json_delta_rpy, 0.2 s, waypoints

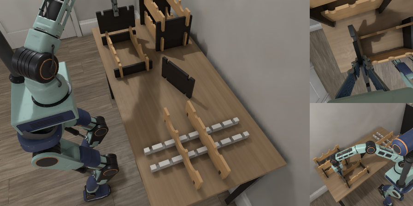R 419 515 946, 0 -1 -100, 0 -100 1, 11. Base. Camera 205 -662 1642, 22 56 -80, 93 -36 1

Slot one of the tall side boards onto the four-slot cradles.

{"arm": {"position": {"x": -0.5, "y": -1.0, "z": 0.1}, "grip": 0.00}, "base": {"forward": -0.2, "left": 0.0, "turn_left": 0.0}}
